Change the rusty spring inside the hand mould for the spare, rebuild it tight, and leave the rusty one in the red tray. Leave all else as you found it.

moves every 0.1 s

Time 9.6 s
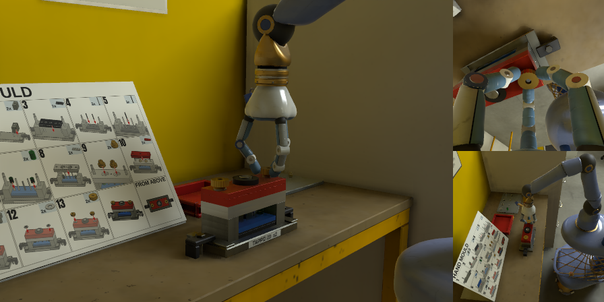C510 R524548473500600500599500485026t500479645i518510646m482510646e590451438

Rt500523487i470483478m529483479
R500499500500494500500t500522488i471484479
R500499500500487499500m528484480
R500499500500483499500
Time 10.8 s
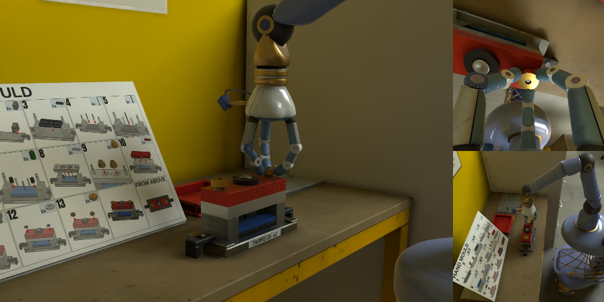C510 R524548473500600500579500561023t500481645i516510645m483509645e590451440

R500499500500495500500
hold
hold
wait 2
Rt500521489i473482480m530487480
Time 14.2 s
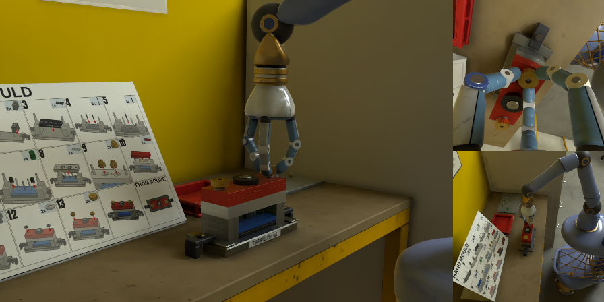C510 R524547472501600501573500432025t500480645i518510646m483510645e595452451

R500499500500488500500t500507497i488494494m511495494
hold
hold
R500499500500504501500t500505498i491495495m509496496
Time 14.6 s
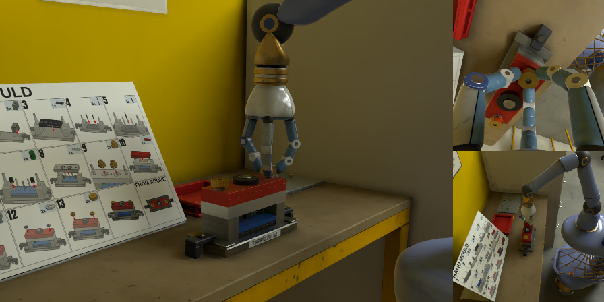C510 R524547473500600501576500435025t500480645i518510646m483510645e596452451

R500499500500510501500t500502500i497498499m503499499
R500499500499528500500t500499500i501500500m499500500
R500499500499547500500t500499500i501501500m499500500
R500500500500556501500t500498500i501502500m498500500
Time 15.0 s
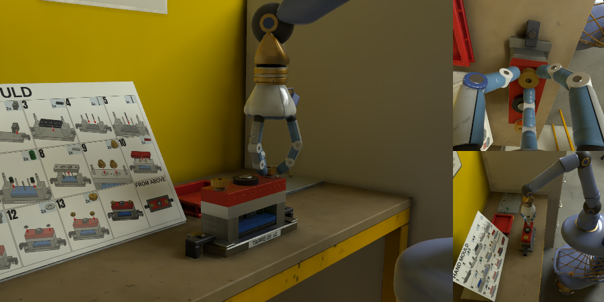C510 R524547473500600500533500405029t500478646i520510646m482512646e595452450

R500500500500558501500
R500500500499558500500
R500500500499557500500i501501500
R500500500500558500500m499501500
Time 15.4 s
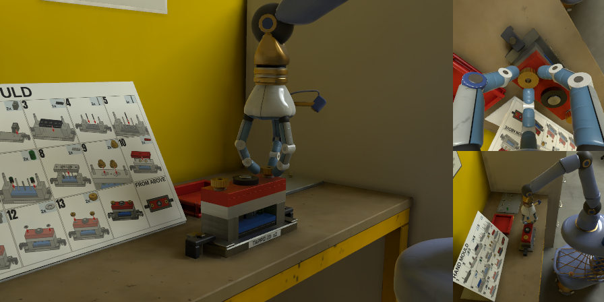C510 R524547472500600500447500415031t500477646i521512646m481511646e594451447

R500499500500558501500t500499500i502501500m498501500
R500499500500557501500m498501501
R501500500499558500500t500498500
R500500500499557500500
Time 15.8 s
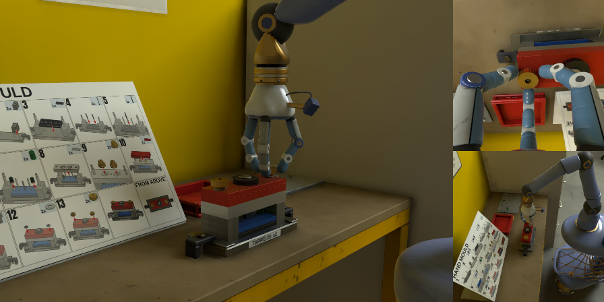C510 R524547472501600500401501486034t500475646i522512646m478513646e593451445

R500500501500557501500m499500500
R500500500500558501500
R500500500499557501500
R500499500500557501500
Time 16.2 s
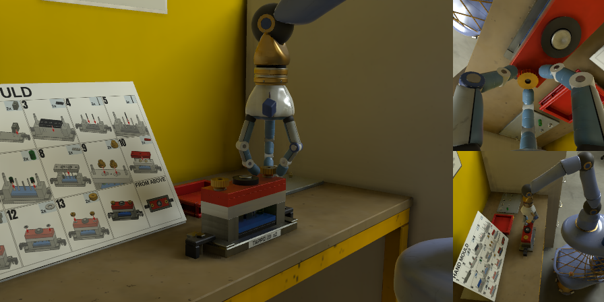C510 R524547473500600500427500568035t500474646i522512646m478513646e592451443

R500499500500558500500
R500500500499558501500
R500500500500558501500
R501499500500558500500
